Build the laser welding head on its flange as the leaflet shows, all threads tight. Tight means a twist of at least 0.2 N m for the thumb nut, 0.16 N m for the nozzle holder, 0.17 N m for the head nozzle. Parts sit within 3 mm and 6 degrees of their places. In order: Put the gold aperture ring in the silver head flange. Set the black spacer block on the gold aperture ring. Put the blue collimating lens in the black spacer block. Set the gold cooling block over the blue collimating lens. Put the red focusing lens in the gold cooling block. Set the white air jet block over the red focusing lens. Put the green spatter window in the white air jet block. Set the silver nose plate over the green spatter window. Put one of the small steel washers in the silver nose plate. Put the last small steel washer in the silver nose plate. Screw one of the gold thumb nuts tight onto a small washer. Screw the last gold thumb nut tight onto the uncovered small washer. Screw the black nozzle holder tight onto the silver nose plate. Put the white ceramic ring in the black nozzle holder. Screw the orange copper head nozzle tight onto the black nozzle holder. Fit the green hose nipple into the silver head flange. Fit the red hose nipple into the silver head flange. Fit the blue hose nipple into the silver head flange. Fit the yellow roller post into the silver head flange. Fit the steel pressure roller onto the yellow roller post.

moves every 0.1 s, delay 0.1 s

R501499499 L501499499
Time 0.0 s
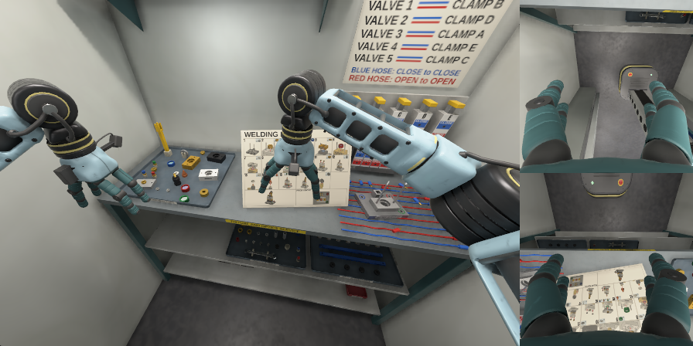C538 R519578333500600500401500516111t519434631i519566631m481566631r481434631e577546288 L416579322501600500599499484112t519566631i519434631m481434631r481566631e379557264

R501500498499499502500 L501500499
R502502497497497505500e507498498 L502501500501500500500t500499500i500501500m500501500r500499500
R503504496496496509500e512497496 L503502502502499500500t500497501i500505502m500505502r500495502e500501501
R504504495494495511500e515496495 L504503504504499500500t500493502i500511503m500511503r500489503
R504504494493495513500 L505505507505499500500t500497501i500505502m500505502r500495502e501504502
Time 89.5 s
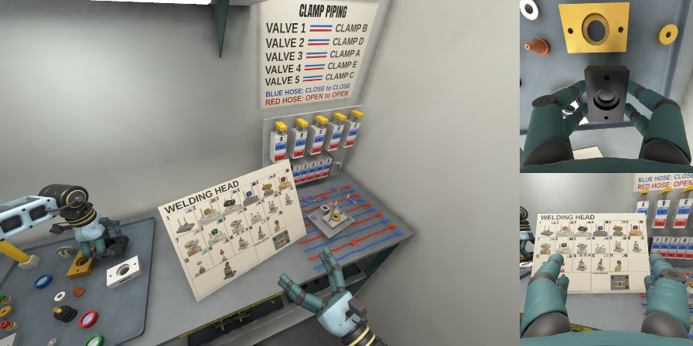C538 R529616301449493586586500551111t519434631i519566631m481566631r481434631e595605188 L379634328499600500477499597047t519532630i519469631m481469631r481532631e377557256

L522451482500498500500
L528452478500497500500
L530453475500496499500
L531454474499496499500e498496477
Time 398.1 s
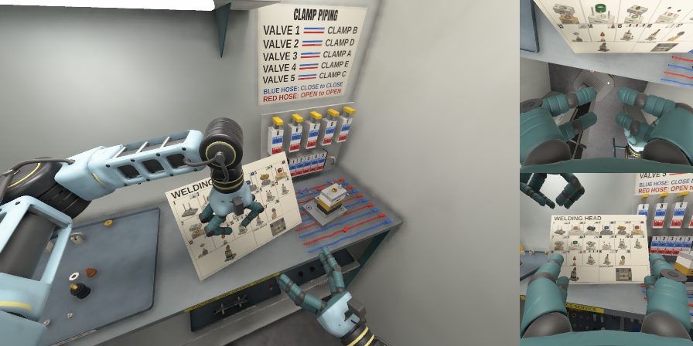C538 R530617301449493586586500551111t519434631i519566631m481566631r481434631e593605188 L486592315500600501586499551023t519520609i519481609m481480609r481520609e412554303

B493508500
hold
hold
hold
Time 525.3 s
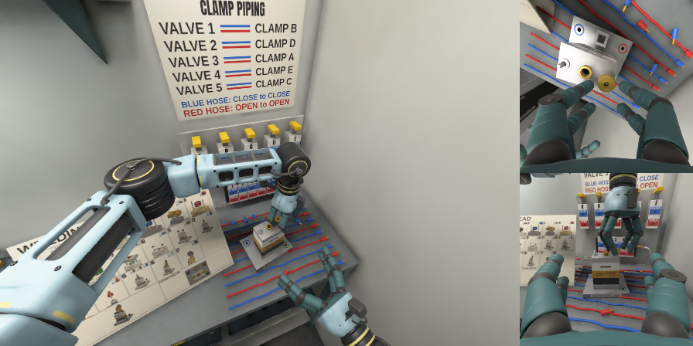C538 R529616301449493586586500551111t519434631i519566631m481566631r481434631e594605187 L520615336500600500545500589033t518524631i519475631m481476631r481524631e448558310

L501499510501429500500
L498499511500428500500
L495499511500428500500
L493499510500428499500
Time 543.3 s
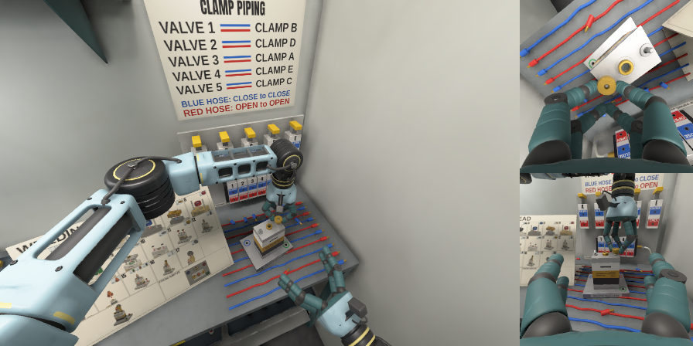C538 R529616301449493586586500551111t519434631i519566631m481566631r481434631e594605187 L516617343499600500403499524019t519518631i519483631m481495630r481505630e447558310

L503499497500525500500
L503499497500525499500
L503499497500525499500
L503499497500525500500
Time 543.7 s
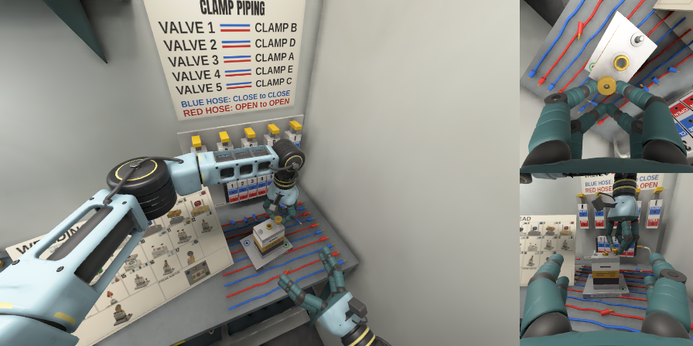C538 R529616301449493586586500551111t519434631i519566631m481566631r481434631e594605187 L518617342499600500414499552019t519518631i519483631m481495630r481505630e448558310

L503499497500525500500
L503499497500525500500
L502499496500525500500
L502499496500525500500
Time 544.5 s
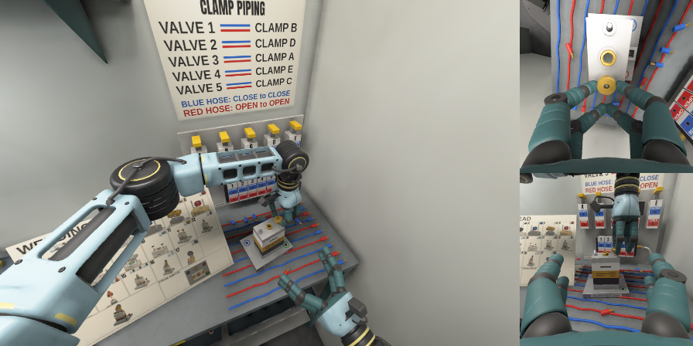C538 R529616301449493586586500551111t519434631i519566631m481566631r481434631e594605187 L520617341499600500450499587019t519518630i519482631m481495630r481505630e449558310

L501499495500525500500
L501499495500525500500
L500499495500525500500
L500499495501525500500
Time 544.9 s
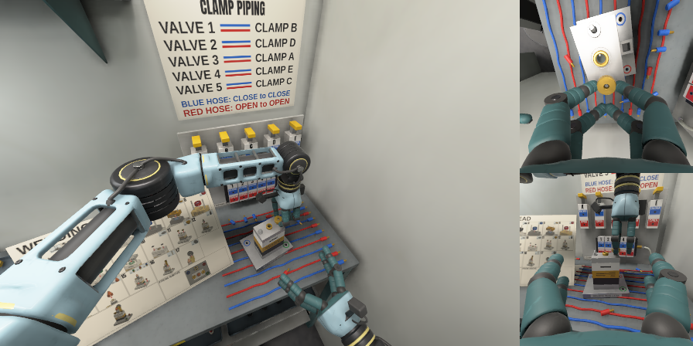C538 R529616301449493586586500551111t519434631i519566631m481566631r481434631e594605187 L520617339499600500476499597019t519518630i519482631m481495630r481505630e449558310

L500499495500525500500
L500499495500525500500
L499499495500525500500
L499499495500525500500
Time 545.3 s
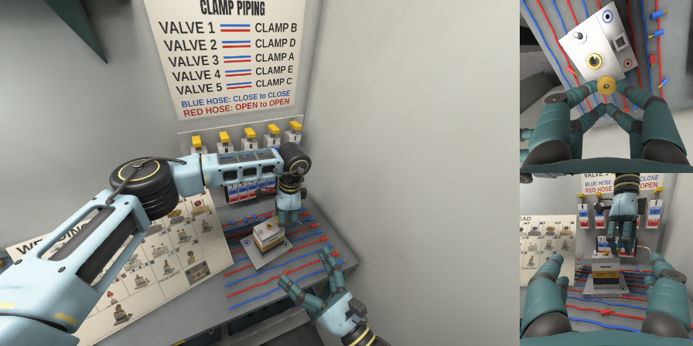C538 R529616301449493586586500551111t519434631i519566631m481566631r481434631e594605187 L520617338499600501503499600019t519518630i519482631m481495630r481505630e449558310

L498499495500525500500
L498499495500525500500i500529485
L498499495500525500500
L497499495500525500500
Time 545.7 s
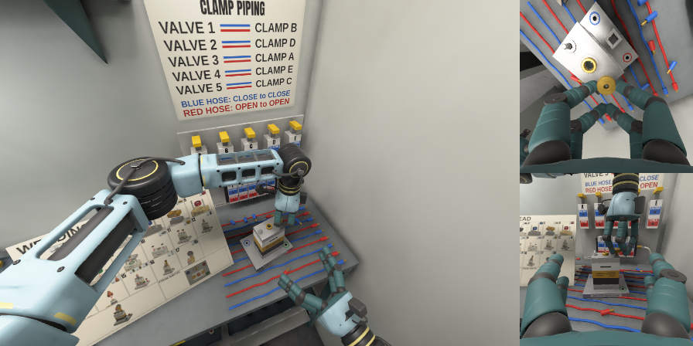C538 R529616301449493586586500551111t519434631i519566631m481566631r481434631e594605187 L520617337500600501529499596019t519517630i519482631m481495630r481505630e448558310

L497499495500525500500
L497499495500525500500
L497499495500525500500
L497499495500525500500
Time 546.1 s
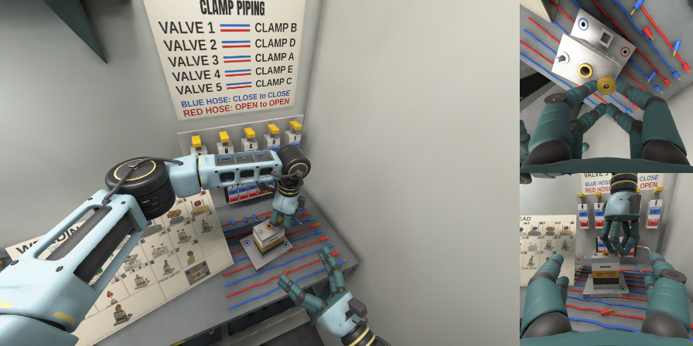C538 R529616301449493586586500551111t519434631i519566631m481566631r481434631e594605187 L520617335500600501554499584019t519518630i519482631m481495630r481505630e447558310

L497498495500525500500
L496498496500525500500
L496499496500525500500
L496499497500525500500
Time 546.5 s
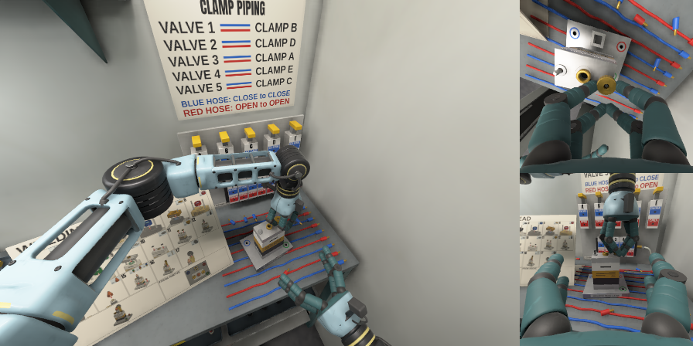C538 R529616301449493586586500551111t519434631i519566631m481566631r481434631e594605187 L519617334500600501575499566019t519517630i519482631m481495630r481505630e446558310

L496499497500525500500
L496499497500525500500
L496499497500525500500
L495499497500525500500
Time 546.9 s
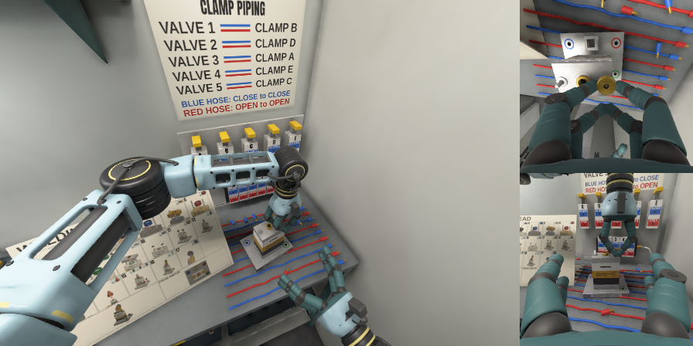C538 R529616301449493586586500551111t519434631i519566631m481566631r481434631e594605187 L518617333500600500591500541019t519517630i519482631m481495630r481505630e445558310

L495498498500525500500
L496498498500525500500
L495498498501525500500
L495499498501525500500
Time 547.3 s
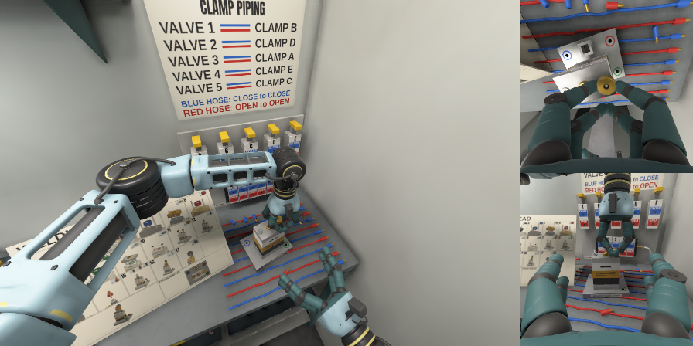C538 R529616301449493586586500551111t519434631i519566631m481566631r481434631e594605187 L516617333500600501599499515019t519517630i519482631m481495630r481505630e443558310

L495499499500525500500
L495499499500525500500
L495499499500525500500
L496499500500525500500
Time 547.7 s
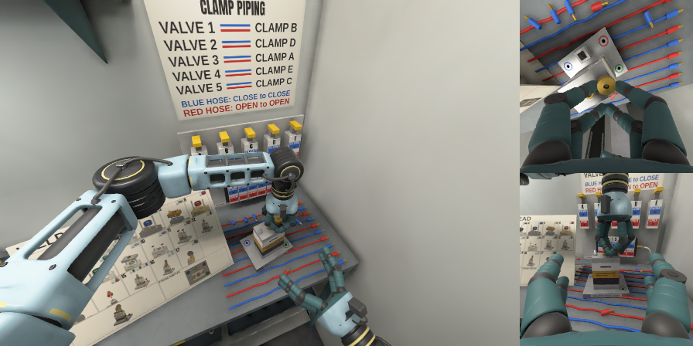C538 R529616301449493586586500551111t519434631i519566631m481566631r481434631e594605187 L515617333501600500600500491019t519517630i519482631m481495630r481505630e442558310

L496499500500521500500
L497499500500517500500
L498499500500511499500
hold
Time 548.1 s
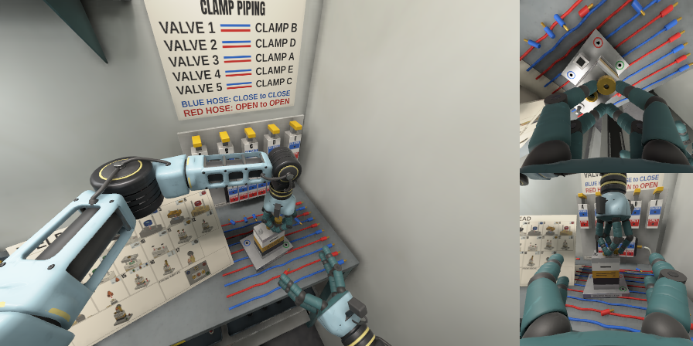C538 R529616301449493586586500551111t519434631i519566631m481566631r481434631e594605187 L514617333501600500596499471019t519517630i519482631m481495630r481505630e441558310

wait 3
Lt500487495i501523489m500519489r500481489
Lt500495499i500508498m500507497r500493497
Lt500501500i500499500m500499500r500501500
Lt500503500i500497500m500497500r500503500
L499499499t500505500i500495500m500495500r500505500
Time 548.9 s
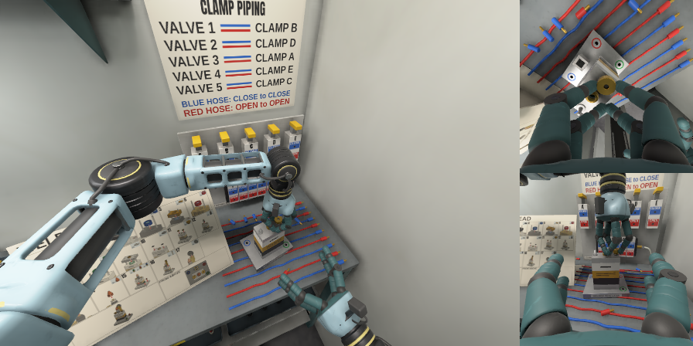C538 R529616301449493586586500551111t519434631i519566631m481566631r481434631e594605187 L514617333501600500595499469022t519519631i519480631m481493631r481507630e441558310

Lt500510500i500492499m500484500r500516500
Lt500506500
Lt500501500i500499500r500512501
Lm500492500
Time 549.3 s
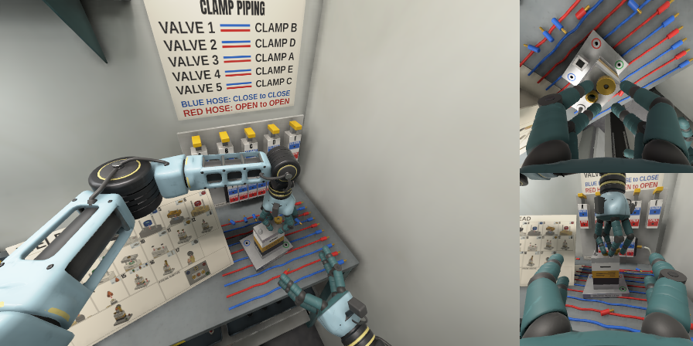C538 R529616301449493586586500551111t519434631i519566631m481566631r481434631e594605187 L514617333501600500595499469037t519527631i519473631m481482630r481520631e441558310

L499498500m500493501r500503500
L499495500500499500500m500496501
L501495499500493500500m500497501
L502496498500485500500m500499500
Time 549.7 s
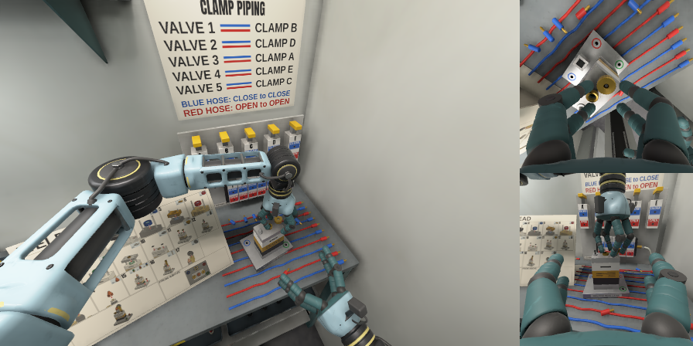C538 R529616301449493586586500551111t519434631i519566631m481566631r481434631e594605187 L514616333501600500595499470033t519525631i519475631m481475631r481524631e441558310

L504498498500474500500m500501500
L505499498500464500500
L507499499500452500500
L509499500500443500500
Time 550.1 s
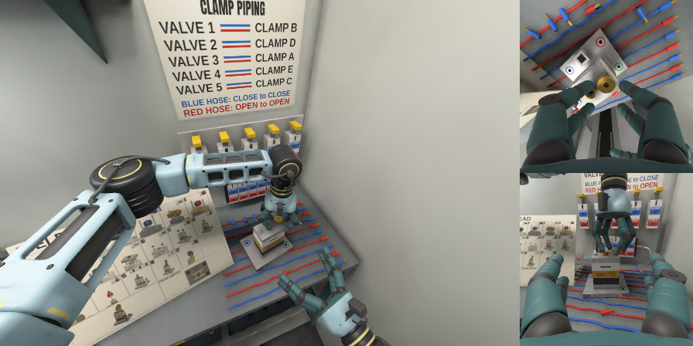C538 R529616301449493586586500551111t519434631i519566631m481566631r481434631e594605187 L515615333501600500600499498033t519525631i519476631m481475631r481524631e442558310

L509499503500436500500
L509499505500433500500
L508499506500432500500
L506500507500432500500
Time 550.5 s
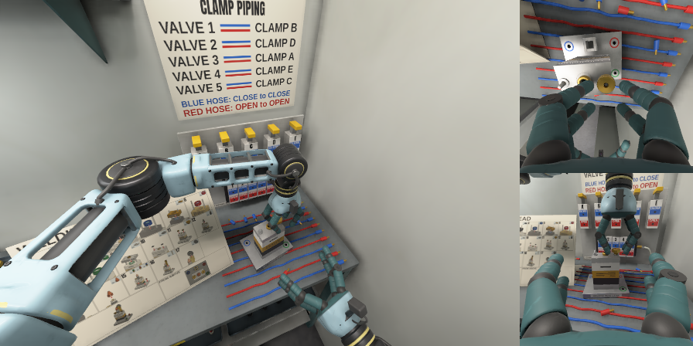C538 R529616301449493586586500551111t519434631i519566631m481566631r481434631e594605187 L518615334501600501579499561033t519525631i519476631m481476631r481524631e446558310

L505500508501432500500
L503500509501431500500
L501500510500431500500e507497499
Re500503500 L499500510500431500500
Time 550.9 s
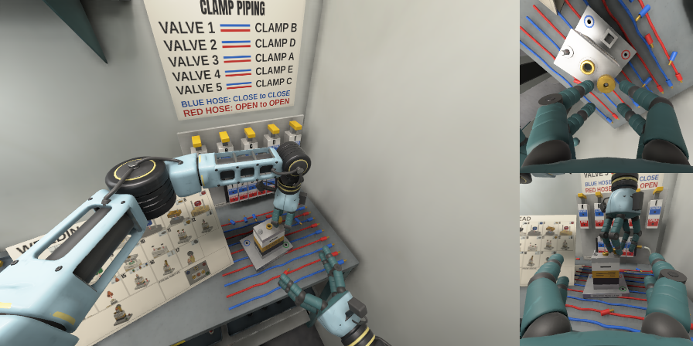C538 R529616301449493586586500551111t519434631i519566631m481566631r481434631e593605187 L520616338500600501508499600033t519525631i519476631m481476631r481524631e448558310

L497499510500432500500e503497500
L495500509500433500500
L494498508500438500500
L494498506500446500500
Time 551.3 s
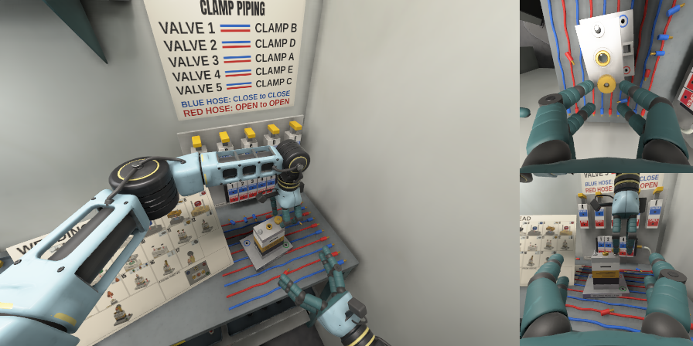C538 R529616301449493586586500551111t519434631i519566631m481566631r481434631e593605187 L519615341499600500447499585033t519525631i519476631m481476631r481524631e449557310

L494499504500457500500
L495499503500468500500
L496499502500480500500
L498500500
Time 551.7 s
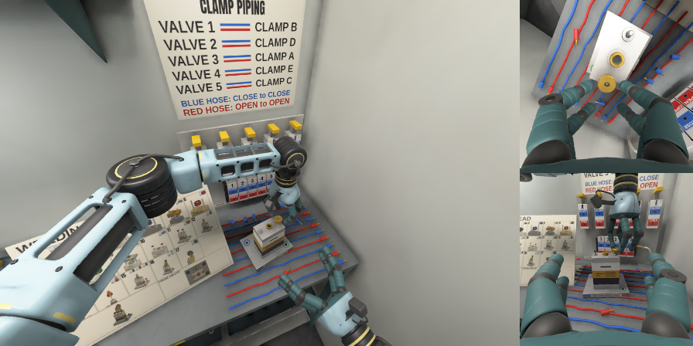C538 R529616301449493586586500551111t519434631i519566631m481566631r481434631e593605187 L518615343499600500413499550033t519525631i519476631m481476631r481524631e448557310

L499502499
L499504499
hold
L499502499
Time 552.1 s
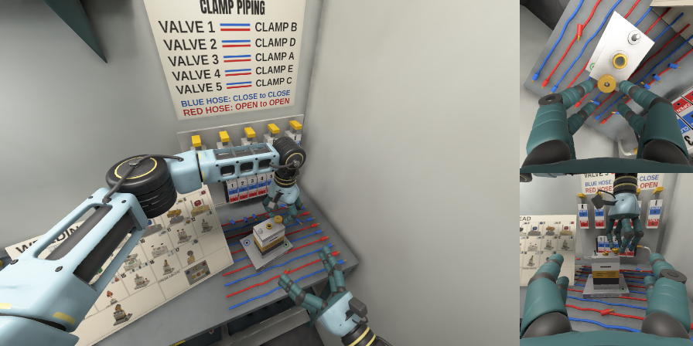C538 R529616301449493586586500551111t519434631i519566631m481566631r481434631e593605187 L518616343499600500412499547033t519525631i519476631m481476631r481524631e448557310

hold
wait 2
L499500499
L499501499t500495500i500505500m500505500r500496500
hold
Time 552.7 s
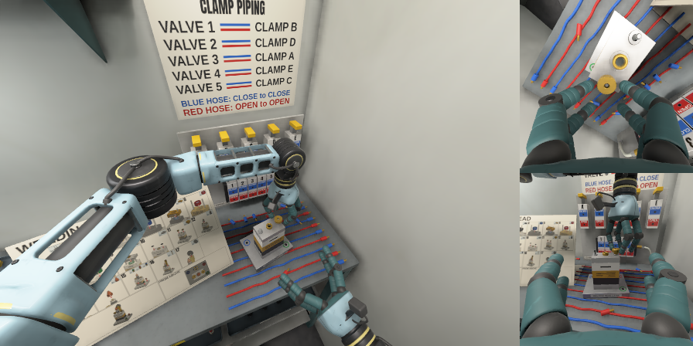C538 R529616301449493586586500551111t519434631i519566631m481566631r481434631e593605187 L518616343499600500412499547029t519522631i519477631m481478631r481523631e448557310

L499501499i500505500m500505500r500496500
Lt500495500i500505500m500505500r500496500
Lt499500500i500505500m500505500r500496500
Lt500501500i500501500m500505500r500496500
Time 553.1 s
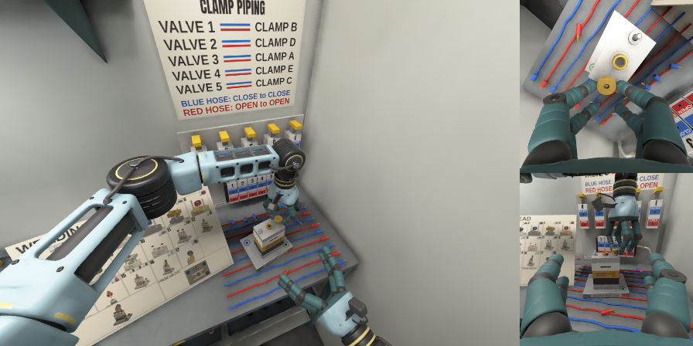C538 R529616301449493586586500551111t519434631i519566631m481566631r481434631e593605187 L518617343499600500412499547023t518520631i519481632m481484631r481518631e448558310

Lm500505500r500496500
Lm500505500r500496500
Lm500505500r500496500
Lm500505500r500496500
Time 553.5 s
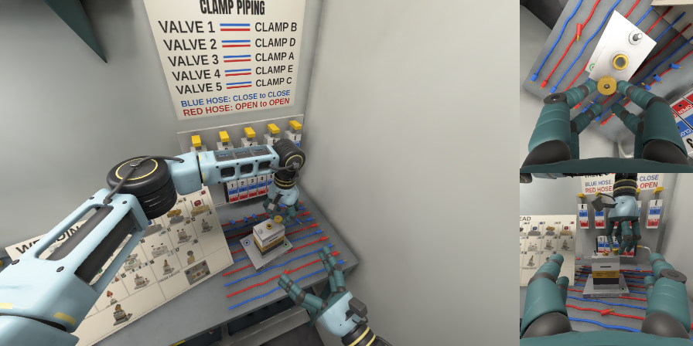C538 R529616301449493586586500551111t519434631i519566631m481566631r481434631e593605187 L518617343499600500412499547024t519521631i519481632m481488631r481514631e448558310

Lm500505500r500496500
Lm500505500r500496500
Lm500505500r500496500
Lr500496500
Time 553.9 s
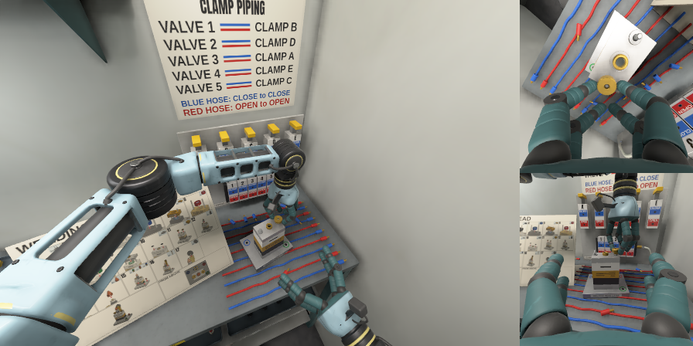C538 R529616301449493586586500551111t519434631i519566631m481566631r481434631e593605187 L518617343499600500412499547024t519521631i519481632m481494631r481509631e448558310

Lr500496500
Lt500496499i500507498m500505498r500496498
Lt500489496i500518493m500516491r500486492
Lt500483493i500527487m500525484r500477486
Lt500482492i500529485m500526482r500474484
hold
Lt500483493
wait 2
L499499498501503500500
L500499498501506500500
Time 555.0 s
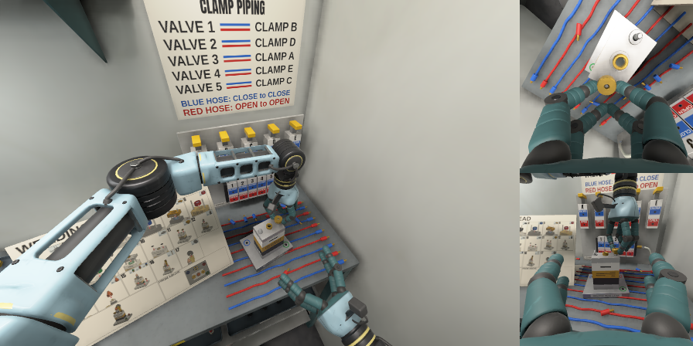C538 R529616301449493586586500551111t519434631i519566631m481566631r481434631e593605187 L518617343499600500412499547019t519518630i519483631m481497630r481507630e448558310

L500499498500511500500
L501499497500516500500
L502499497500519500500
L502499496500520500500
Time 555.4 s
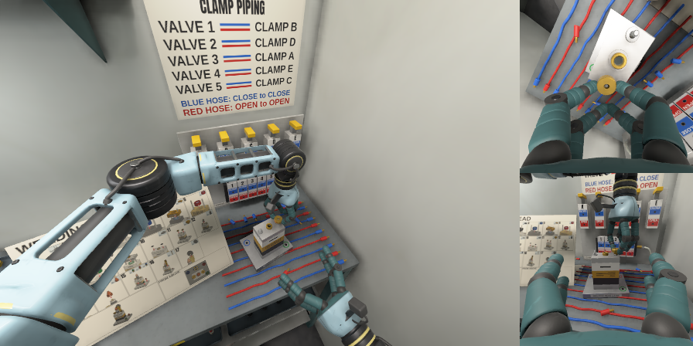C538 R529616301449493586586500551111t519434631i519566631m481566631r481434631e593605187 L518617342499600500418499557019t519518630i519483631m481497630r481507630e448558310

L501499496500520500500
L500499496500520500500
L500499496500521500500
L500499495500521500500
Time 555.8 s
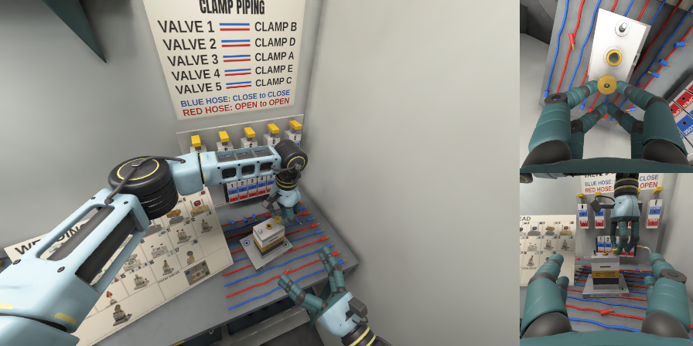C538 R529616300449493586586500551111t519434631i519566631m481566631r481434631e593605187 L519617341499600501434499575019t519518630i519483631m481497630r481507630e449558309

L500499495500521500500
L500499496500521500500
L500499496500521500500
L500499496500521500500
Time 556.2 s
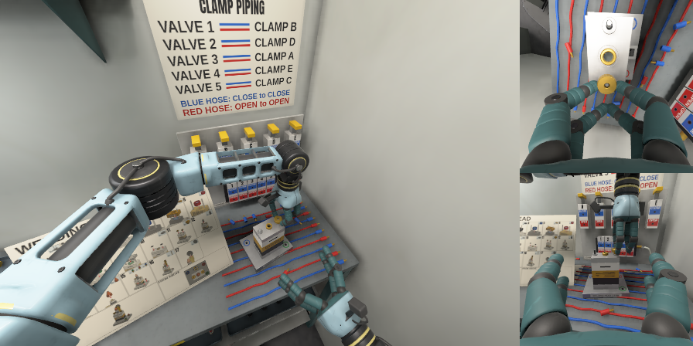C538 R529616300449493586586500551111t519434631i519566631m481566631r481434631e593605187 L520617341499600501450499587018t519518630i519483631m481497630r481507630e449558309

L499499496500520500500
L499499496500520500500
L499499496500520500500
L498499496500521500500
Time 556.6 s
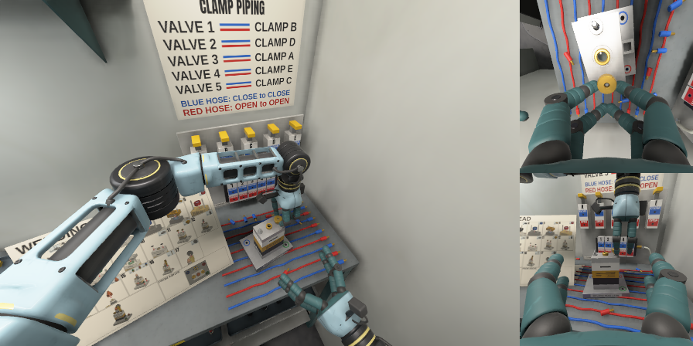C538 R529616301449493586586500551111t519434631i519566631m481566631r481434631e593605187 L520617340500600501470499596018t519518630i519483631m481497630r481507630e449558310

L498499496500521500500
L497499496500520500500
L497499497500517500500
L497499497500513500500
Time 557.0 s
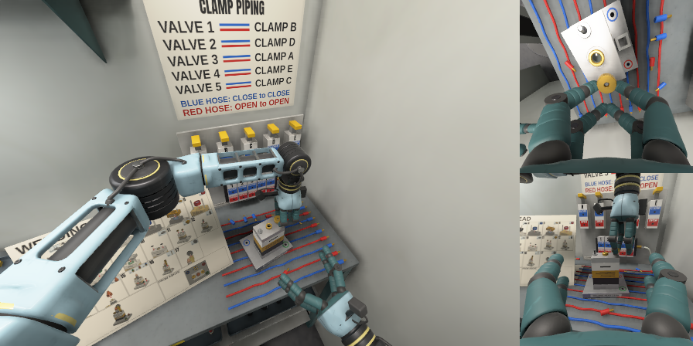C538 R529616301449493586586500551111t519434631i519566631m481566631r481434631e593605187 L521617338500600501494499600018t519517630i519483631m481497630r481507630e449558310

L497499498500510500500
L497499498500508500500
L497500499501507501500
L496500499501507501500
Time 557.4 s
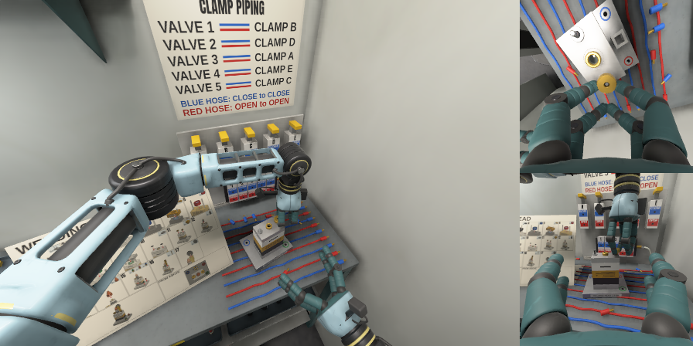C538 R529616301449493586586500551111t519434631i519566631m481566631r481434631e593605187 L521617338500600501503499600018t519518630i519483631m481497630r481507630e449558310

L496499499500507500500
L496499499500507500500
L496499499500507500500
L496500499500507500500
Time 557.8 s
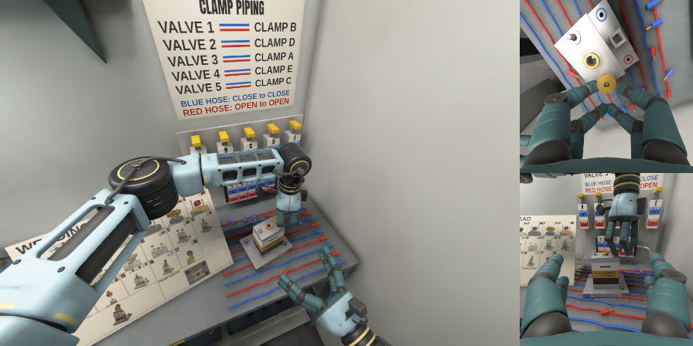C538 R529616301449493586586500551111t519434631i519566631m481566631r481434631e593605187 L521617338500600501510499599018t519517630i519483631m481497630r481507630e448558310

L496499499500507500500
L496499499500507500500
L498500499500499500500
hold
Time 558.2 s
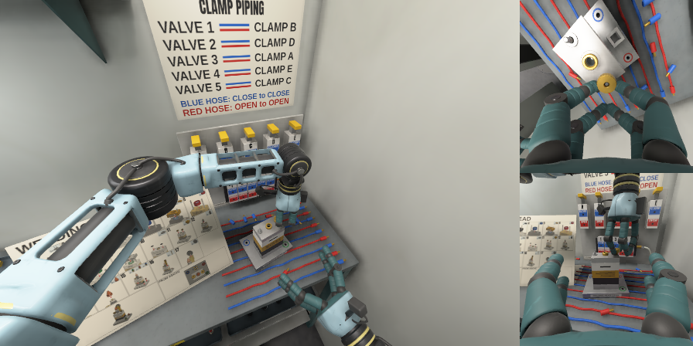C538 R529616301449493586586500551111t519434631i519566631m481566631r481434631e593605187 L521617337500600501517499598018t519517630i519483631m481497630r481507630e448558310

hold
L498499500
hold
Lt500488496i501522490m500520488r500481489
